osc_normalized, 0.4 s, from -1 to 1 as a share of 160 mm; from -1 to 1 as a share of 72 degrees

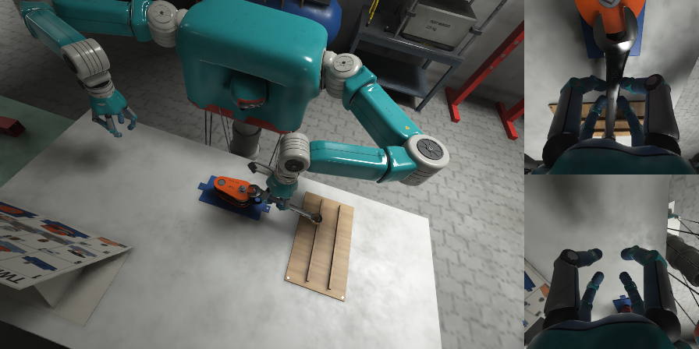R 334 -301 135, 1 0 -100, -47 88 0, 39, tips 0 -26 123, 26 0 123, 0 26 123, -26 0 123. L 373 206 85, 1 -1 -100, -76 -65 0, 26, tips 0 23 120, 17 0 120, 0 -17 120, -20 0 120. Base. Camera 731 187 703, -57 -6 -82, -29 95 13

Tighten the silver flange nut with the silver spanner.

[0.000, 0.000, 0.000, 0.000, 0.000, 0.000, 0.37, 0.000, 0.000, 0.000, 0.000, 0.000, 0.000, 0.000, 0.000, 0.000, 0.000, 0.000, 0.000, 0.008, 0.068, 0.227, -0.001, 0.002, 0.200, 0.81, 0.000, 0.000, 0.000, 0.000, 0.000, 0.000, 0.000, 0.000, 0.000, 0.000, 0.000, 0.000, 0.000, 0.000, 0.000]
